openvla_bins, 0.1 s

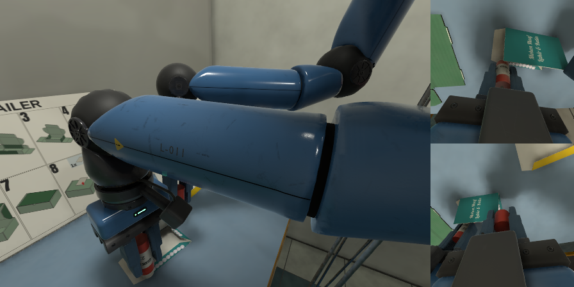R -77 113 405, -6 96 28, 67 -17 72, 26. L -112 182 312, 3 92 39, 67 -31 67, 24. Base. Camera 321, -2 -94 -35

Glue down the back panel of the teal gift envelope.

130 129 127 128 128 128 0 128 120 126 128 128 128 0 128 128 128
